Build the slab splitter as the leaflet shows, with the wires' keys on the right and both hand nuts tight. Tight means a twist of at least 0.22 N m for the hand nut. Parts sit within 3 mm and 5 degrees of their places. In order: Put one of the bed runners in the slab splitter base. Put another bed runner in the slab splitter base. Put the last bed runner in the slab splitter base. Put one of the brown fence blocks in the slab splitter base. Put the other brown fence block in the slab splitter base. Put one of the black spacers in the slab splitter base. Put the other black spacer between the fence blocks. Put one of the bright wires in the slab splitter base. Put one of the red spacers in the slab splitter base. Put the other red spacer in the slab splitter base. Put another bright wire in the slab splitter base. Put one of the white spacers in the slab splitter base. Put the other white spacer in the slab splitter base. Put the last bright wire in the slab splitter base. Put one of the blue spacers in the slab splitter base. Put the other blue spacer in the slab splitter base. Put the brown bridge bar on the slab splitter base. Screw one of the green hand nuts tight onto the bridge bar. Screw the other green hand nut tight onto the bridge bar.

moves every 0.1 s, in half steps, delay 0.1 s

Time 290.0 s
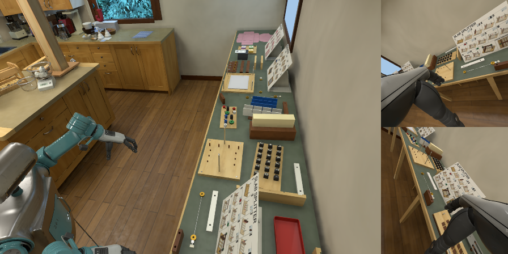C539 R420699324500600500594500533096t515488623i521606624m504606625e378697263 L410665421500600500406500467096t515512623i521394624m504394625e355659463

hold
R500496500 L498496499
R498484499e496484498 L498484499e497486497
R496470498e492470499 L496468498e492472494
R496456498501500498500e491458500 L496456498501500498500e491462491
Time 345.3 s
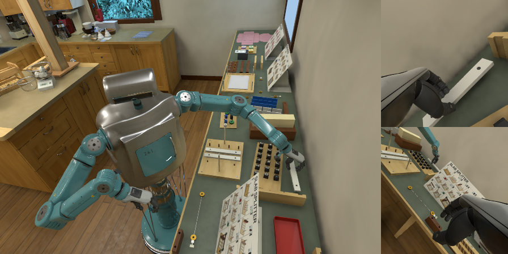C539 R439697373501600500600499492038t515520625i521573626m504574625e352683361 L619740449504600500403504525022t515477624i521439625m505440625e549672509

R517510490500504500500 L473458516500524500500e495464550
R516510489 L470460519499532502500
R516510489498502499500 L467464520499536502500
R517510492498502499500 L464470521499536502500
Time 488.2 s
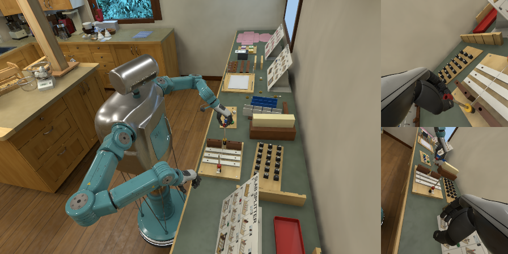C539 R481701398500600500581501558033t515523624i521571625m504571625e398656351 L533708513503600500406503534010t515468624i521444624m505441626e491674591

L498502499500500491500t500484495i499505498m500511494
hold
hold
hold
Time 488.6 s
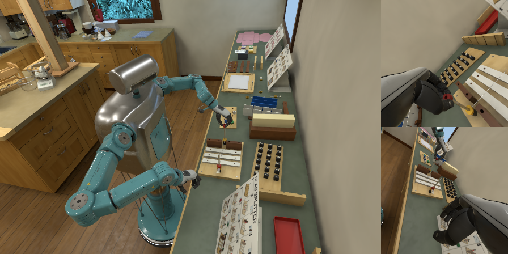C539 R481701398500600500581501558033t515523624i521571625m504571625e398656351 L532708513508600500406508534010t515468624i521443624m504441625e490674592

hold
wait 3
L500504500
L501508498
L501512498
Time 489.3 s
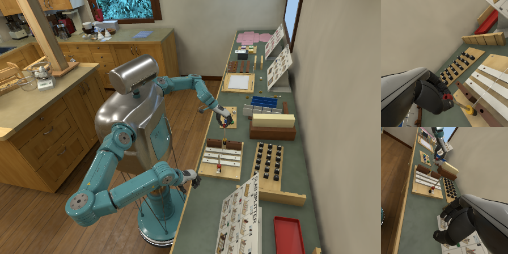C539 R481701398500600500581501558033t515523624i521571625m504571625e398656351 L532709513508600500406508534010t515468624i521444624m504441625e490675592

L500512500
L500512500
L498510499
L498506499
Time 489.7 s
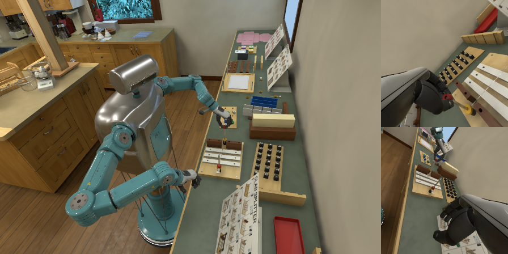C539 R481701398500600500581501558033t515523624i521571625m504571625e398656351 L533712512508600500406508534010t515468624i521443624m504441625e490676592

hold
hold
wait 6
L498520499
L497540501
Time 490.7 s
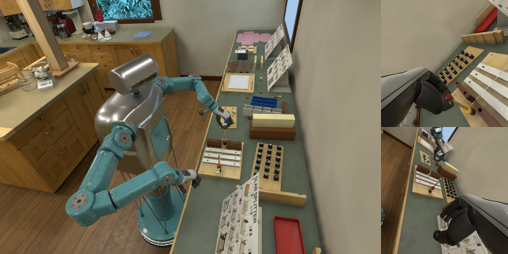C539 R481701398500600500581501558033t515523624i521571625m504571625e398656351 L533712512508600500406508534010t515468624i521443624m504441625e490676592

L497550501
L497550501
L498550499
L498548499
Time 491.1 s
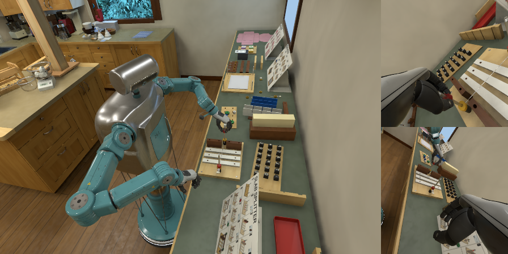C539 R481701398500600500581501558033t515523624i521571625m504571625e398656351 L532721513508600500406508534010t515467624i521443624m504440625e488679593

L498532499e498506499
hold
Lt499486495i500506498m501512494
hold
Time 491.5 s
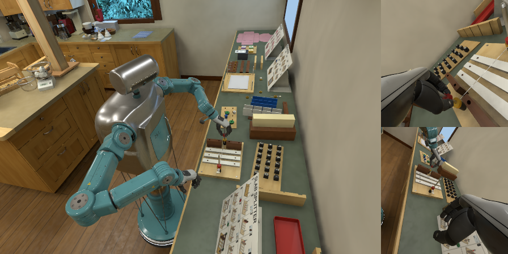C539 R481701398500600500581501558033t515523624i521571625m504571625e398656351 L532728513508600500406508534010t515467624i521443624m504440625e487681592

Lt499489497i500504499m501509496
Lt500496499i500501500m500503499
Lt500501500i499499500m500499500
Lt500501500i499499500m500499500
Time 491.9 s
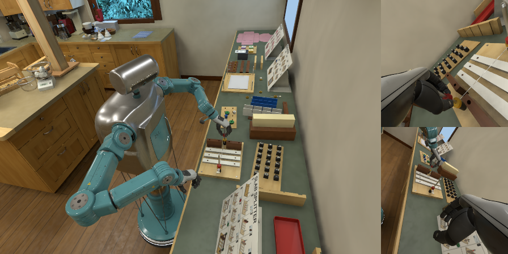C539 R481701398500600500581501558033t515523624i521571625m504571625e398656351 L532728513508600500406508534011t515467624i521442625m503440626e487681592

Lt500502500i500498500m500499500
Lt500503500i500498500m500499499
Lt500506500i500494500m500494499
Lt500507500i500489500m501491499
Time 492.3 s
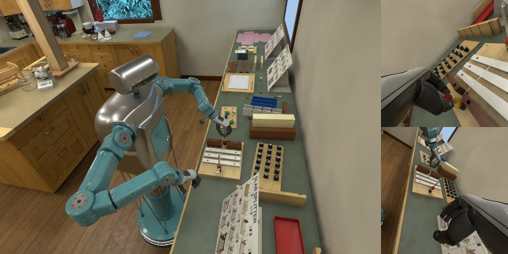C539 R481701398500600500581501558033t515523624i521571625m504571625e398656351 L532728513508600500406508534016t515470624i521440625m503437626e487681592

Li500491500
Li500495500m501497500
L500496500
L500474500m500501500
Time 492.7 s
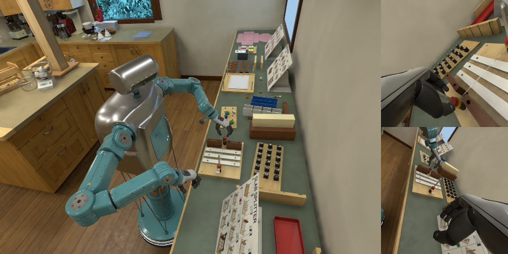C539 R481701398500600500581501558033t515523624i521571625m504571625e398656351 L532728512508600500406508534031t514476624i521430625m504429625e487681592

L500448500
L501436498t501500500
L501434498
L502436501
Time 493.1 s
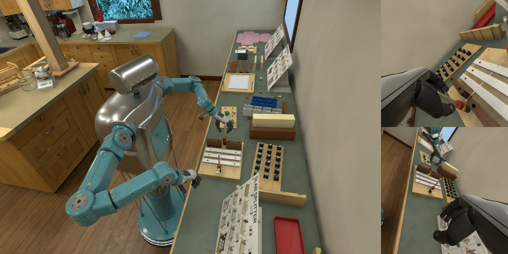C539 R481701398500600500581501558033t515523624i521571625m504571625e398656351 L532719512508600500406508534031t515476624i521430625m504430625e488678592

L502440501
L502462501
hold
hold
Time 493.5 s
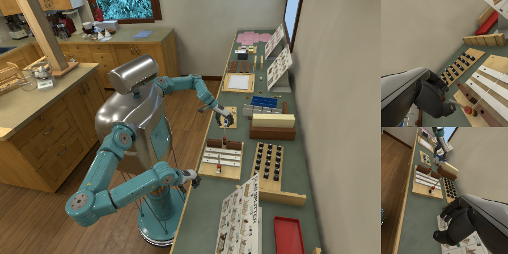C539 R481701398500600500581501558033t515523624i521571625m504571625e398656351 L532707512508600500406508534031t515476624i521430625m504430625e491674592

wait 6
B500501500
B501505501
B503511503
B504518505
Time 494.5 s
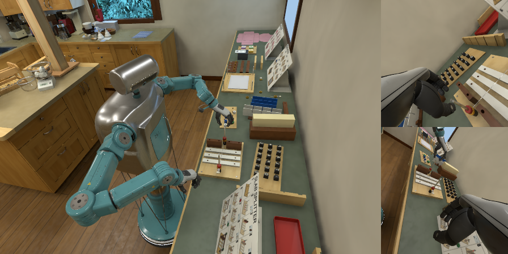C539 R481701399500600500581500558033t515523624i521571625m504571625e399656352 L533707513508600500406508534031t515476624i521430625m504430625e491674593

R503500503500500500500 B505524507
B506529509
B507535510
B508540511
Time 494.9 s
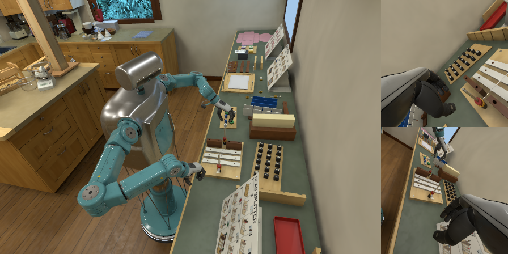C539 R488701410500600500580500560033t515523624i521571625m504571625e406656361 L537707525508600500405508532031t515476624i521430625m504430625e494674604

B509545512
B510549514
B511554515
B512557516
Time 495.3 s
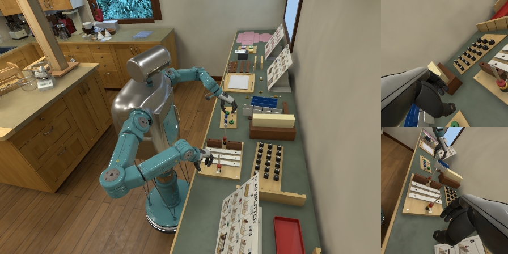C539 R499701431500600500578500563033t515523624i521571625m504571625e420656379 L544707548508600500404508528031t515476624i521430625m504430625e498674625

B512560517
B513563518
B513566519
B514568519
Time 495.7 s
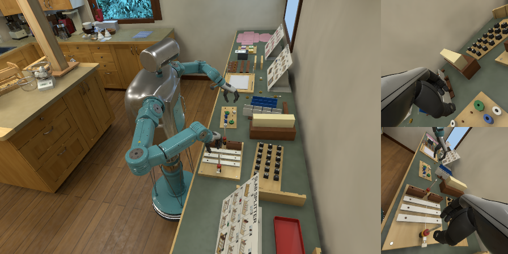C539 R514701461500600500574500567033t515523624i521571625m504571625e437656405 L552707580508600501403508523031t515476624i521430625m504430625e502674654

B514569519
B514570520
B514570520
B514570519
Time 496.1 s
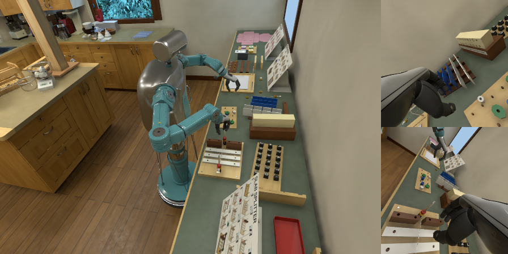C539 R529701496500600500570500571033t515523624i521571625m504571625e456656435 L560707617508600501402508517031t515476624i521430625m504430625e505674688

B513569519
B513567519
B513565519
B513562518
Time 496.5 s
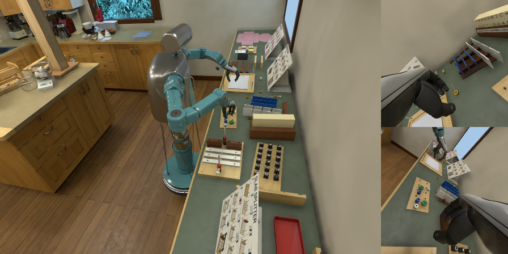C539 R541701531500600500566500575033t515523624i521571625m504571625e472656466 L565707654508600502401508511031t515476624i521430625m504430625e506674722

B512560517
B511556516
B511552514
B510548513
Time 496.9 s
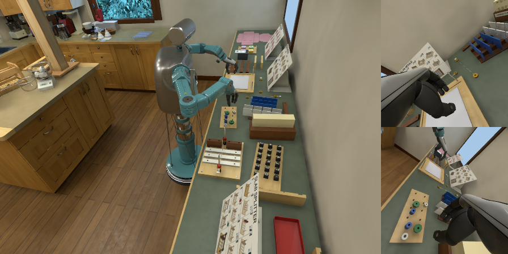C539 R551701563500600500562501579033t515523624i521571625m504571625e485656495 L568707687508600502400508506031t515476624i521430625m504430625e505674751

B509544512
B508539511
B507533510
R499500497 B506527508
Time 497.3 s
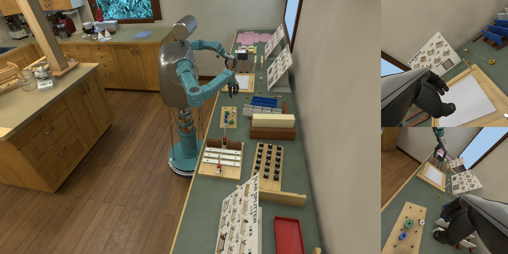C539 R556701587500600500559501581033t515523624i521571625m504571625e493656516 L569707712508600502400508502031t515476624i521430625m504430625e504674773

B504521506
B503516504
B502510503
hold
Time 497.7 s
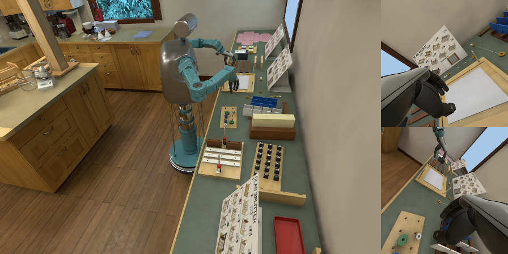C539 R559701599500600500557500582033t515523624i521571625m504571625e497656527 L569707724508600502400508500031t515476624i521430625m504430625e502674784

hold
hold
hold
hold
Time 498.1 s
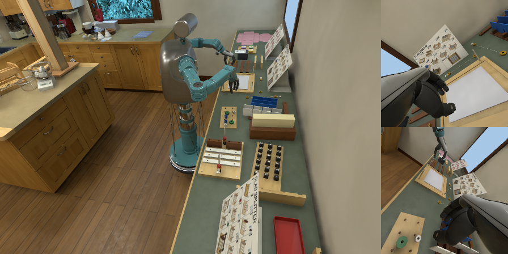C539 R559701600500600500557500582033t515523624i521571625m504571625e497656527 L568707724508600503400508500031t515476624i521430625m504430625e502674785

L500500500
hold
hold
hold
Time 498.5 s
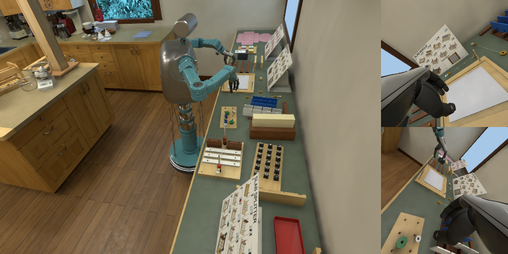C539 R559701600500600500557500582033t515523624i521571625m504571625e497656528 L568707725508600503400508499031t515476624i521430625m504430625e502674785

hold
hold
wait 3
L506502463t500502500i500498500m500498500
L513502427499502502500
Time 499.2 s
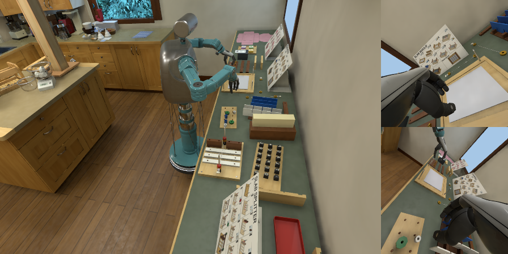C539 R559701600500600500557500582033t515523624i521571625m504571625e497656528 L569707724508600503400508499031t515476624i521430625m504430625e502674785

L518504410
L519504412499502502500
L520506415499504502500
L523506414499504502500e560510428
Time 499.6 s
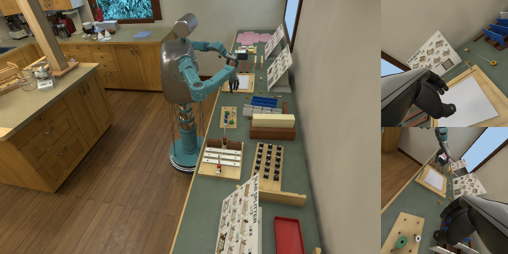C539 R559701600500600500557500582033t515523624i521571625m504571625e497656528 L572708706506600502400506501035t515478624i521428625m504428625e516680773

L528510412
L532510414499502502500
L530516417499504502500
L531522420
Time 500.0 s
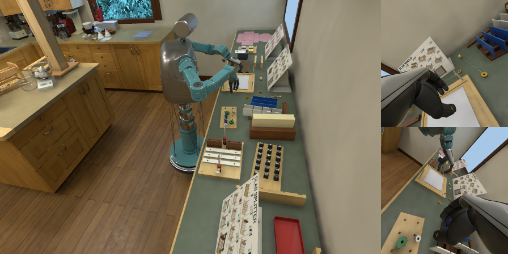C539 R559701600500600500557500582033t515523624i521571625m504571625e497656528 L578710687504600502400504503035t515478624i521428625m504428625e528682757

L535526421499502502500
L540530421499502502500e525500428
L540534426499504502500
L539540432
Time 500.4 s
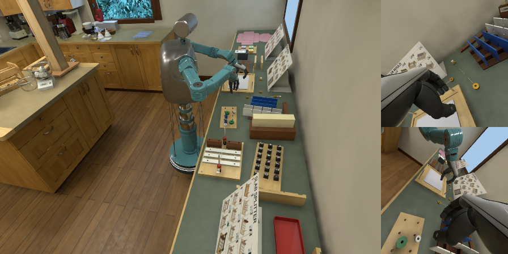C539 R559701600500600500557500582033t515523624i521571625m504571625e497656528 L586716670502600502400502505035t515478624i521428625m504428625e535684740

L537550438498502499500
L534560443497502501500
L533572456497504501500
L526580470
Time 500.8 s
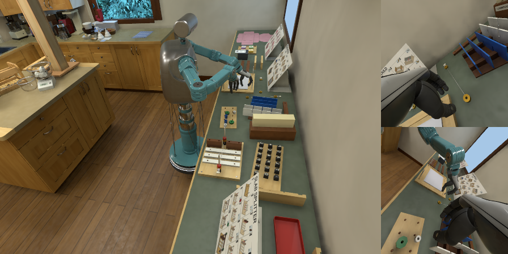C539 R559701600500600500557500582033t515523624i521571625m504571625e497656528 L594727657501600501400501507035t515478624i521428625m504428625e537685726

L519584482498502499500
L513582490497502501500
L506554496e493512490
L502520501
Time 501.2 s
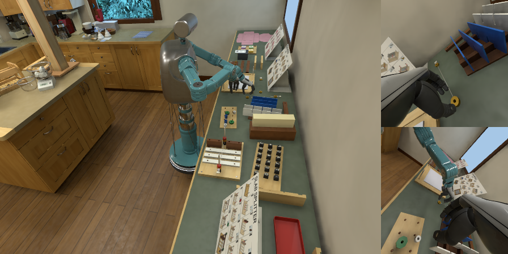C539 R559701600500600500557500582033t515523624i521571625m504571625e497656528 L597744653500600500400500509035t515478624i521428625m504428625e534691718

hold
hold
hold
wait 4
L500508500
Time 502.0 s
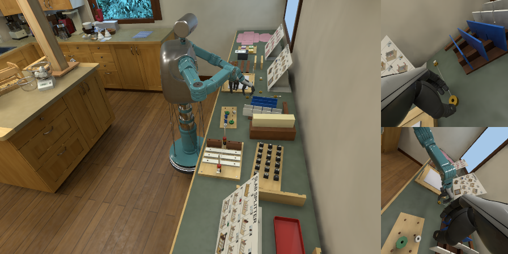C539 R559701600500600500557500582033t515523624i521571625m504571625e497656528 L597745654500600500400500509035t515478624i521428625m504428625e534691718

L501518498e500496496
L501522498e502494495
L501520498e502494495
L500522500e502498496
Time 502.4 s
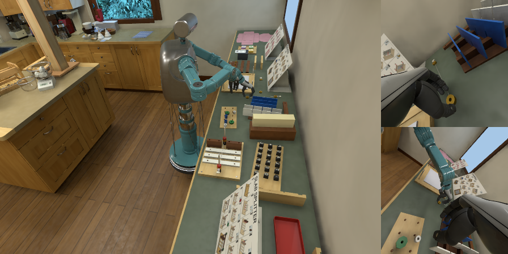C539 R559701600500600500557500582033t515523624i521571625m504571625e497655528 L598748653500600500400500509035t515478624i521428625m504428625e534690717

L500520500e502498496
L500512500
hold
hold
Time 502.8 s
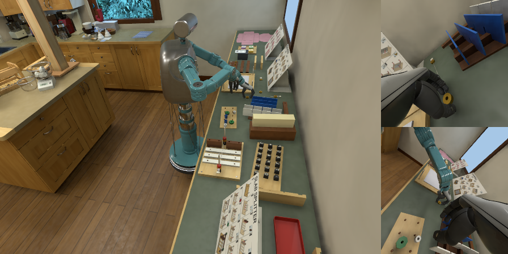C539 R559701600500600500557500582033t515523624i521571625m504571625e497656528 L598751653500600500400500509035t515479624i521428625m504428625e534690717

Lt500497500i500502500m500502500
Lt500495500i500504500m500505500
hold
Lt500495500i500504500m500505500
Lt500495500i500504500m500505500
